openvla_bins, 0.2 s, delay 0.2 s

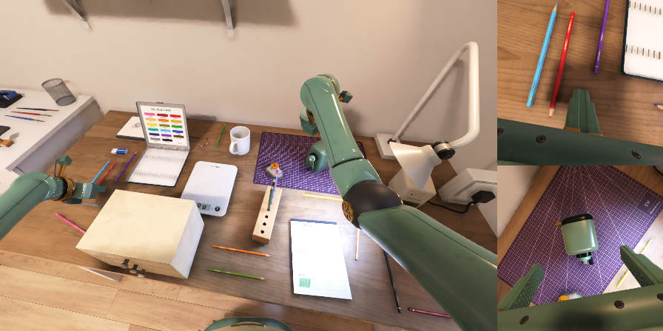R 236 -91 672, 29 43 85, 60 61 -51, 110. L -529 85 719, 9 13 99, 99 13 -11, 0. Base. Head 0 50. Camera 626, 0 -64 -77

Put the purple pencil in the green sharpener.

128 128 128 128 128 128 255 141 103 136 128 127 127 60 128 128 128 128 128
